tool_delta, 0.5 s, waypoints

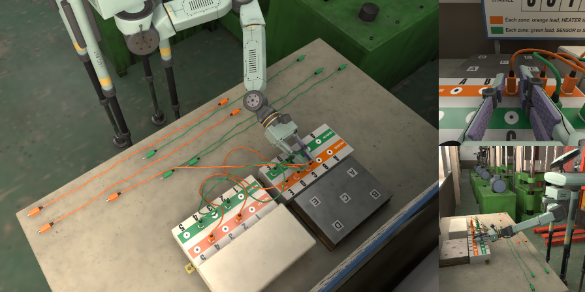R 272 922 506, 59 14 -79, -80 0 -60, 21. Base. Camera 1009, 1 86 52, 100 -1 0

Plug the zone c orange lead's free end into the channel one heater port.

R527504430503500497500
